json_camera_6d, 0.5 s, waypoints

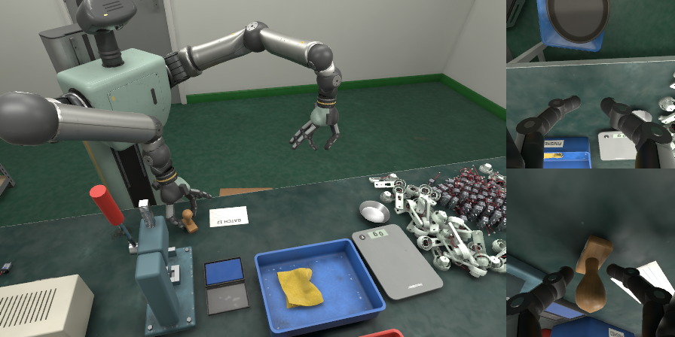R -212 159 912, 27 85 45, 47 -52 71, 37, tips 0 -29 145, 23 102 129, 0 26 146, -23 102 129. L 241 -80 1006, 2 86 51, 100 -5 5, 22, tips 0 21 145, 23 -102 129, 0 -19 147, -23 -102 129. Camera 759, 0 -76 -65
{"right": {"position": [-0.212, 0.159, 0.912], "rotation": [-0.841, -0.024, 0.541, 0.471, -0.525, 0.709], "gripper": 0.037, "thumb": [0.000, -0.029, 0.145], "index": [0.023, 0.102, 0.129], "middle": [0.000, 0.026, 0.146], "ring": [-0.023, 0.102, 0.129]}, "left": {"position": [0.241, -0.080, 1.006], "rotation": [-0.069, -0.507, 0.859, 0.997, -0.050, 0.051], "gripper": 0.022, "thumb": [0.000, 0.021, 0.145], "index": [0.023, -0.102, 0.129], "middle": [0.000, -0.019, 0.147], "ring": [-0.023, -0.102, 0.129]}}

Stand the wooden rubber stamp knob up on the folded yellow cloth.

{"right": {"position": [-0.212, 0.159, 0.913], "rotation": [-0.748, 0.021, 0.664, 0.552, -0.537, 0.638], "gripper": 0.031, "thumb": [0.000, -0.025, 0.145], "index": [0.023, 0.102, 0.129], "middle": [0.000, 0.022, 0.146], "ring": [-0.023, 0.102, 0.129]}, "left": {"position": [0.241, -0.080, 1.006], "rotation": [-0.069, -0.507, 0.859, 0.997, -0.050, 0.051], "gripper": 0.022, "thumb": [0.000, 0.022, 0.145], "index": [0.023, -0.103, 0.129], "middle": [0.000, -0.019, 0.147], "ring": [-0.023, -0.102, 0.129]}}
